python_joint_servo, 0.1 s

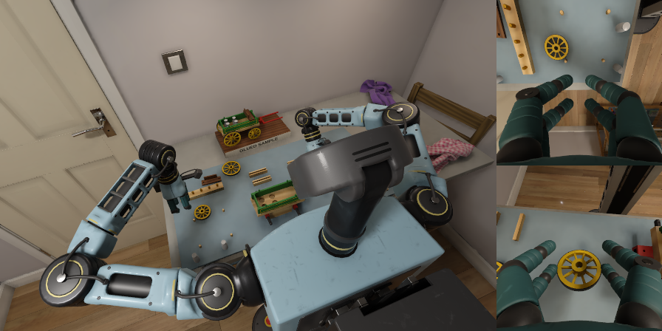R joints 102 36 -118 80 -53 107 123, 402 -226 894, -67 -6 -74, -10 99 1, 58, tips 19 -37 131, 19 37 131, -19 38 131, -19 -39 131. L joints 113 73 -98 118 -78 99 -136, 402 297 985, 0 0 -100, -100 2 0, 15, tips 19 15 131, 19 -16 131, -19 -16 131, -19 16 131. Torso joints 625. Base. Camera -100 190 1629, 66 -16 -74, -33 -94 -8
right.servo_j([1.777, 0.623, -2.059, 1.391, -0.925, 1.865, 2.147])
right.gripper.move(0.058)
right.move_thumb(0.019, -0.037, 0.131)
right.move_index(0.019, 0.037, 0.131)
right.move_middle(-0.019, 0.038, 0.131)
right.move_ring(-0.019, -0.039, 0.131)
left.servo_j([1.966, 1.276, -1.703, 2.063, -1.355, 1.734, -2.368])
left.gripper.move(0.015)
left.move_thumb(0.019, 0.015, 0.131)
left.move_index(0.019, -0.016, 0.131)
left.move_middle(-0.019, -0.016, 0.131)
left.move_ring(-0.019, 0.016, 0.131)
torso.move(0.625)
base.move(0.000, 0.000, 0.000)

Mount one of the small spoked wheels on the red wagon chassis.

right.servo_j([1.826, 0.545, -2.032, 1.516, -1.099, 1.815, 1.960])
right.gripper.move(0.059)
right.move_middle(-0.019, 0.031, 0.131)
right.move_ring(-0.019, -0.031, 0.131)
left.servo_j([1.967, 1.276, -1.702, 2.062, -1.353, 1.734, -2.368])
left.move_thumb(0.019, 0.016, 0.131)
